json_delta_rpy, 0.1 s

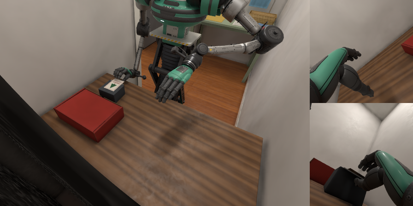R 317 -205 79, 99 8 -15, 15 2 99, 29, tips 15 25 125, 21 69 125, 4 69 125, -12 70 122, -28 72 109. L 480 222 276, 43 -7 -90, -89 14 -43, 96, tips 15 12 123, 21 -106 124, 4 -106 126, -13 -107 122, -28 -104 102. Base. Camera 912 417 694, -62 -36 -70, -53 85 4

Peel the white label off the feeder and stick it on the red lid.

{"right": {"position": {"x": 0.5, "y": -0.1, "z": 0.0}, "grip": 0.30}}
